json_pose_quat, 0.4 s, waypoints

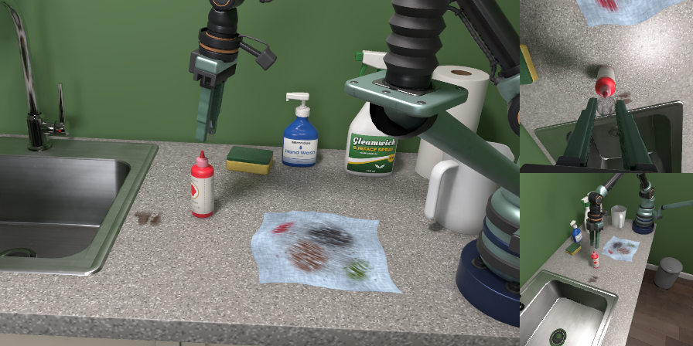R 485 224 172, 14 7 -99, -42 91 0, 26. Camera -197 766 527, 63 -63 -45, -69 -72 4
{"arm": {"position": [0.485, 0.224, 0.172], "rotation": [0.077, -0.215, 0.973, 0.017], "gripper": 0.026}}

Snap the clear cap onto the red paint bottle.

{"arm": {"position": [0.489, 0.223, 0.171], "rotation": [0.081, -0.211, 0.974, 0.018], "gripper": 0.000}}
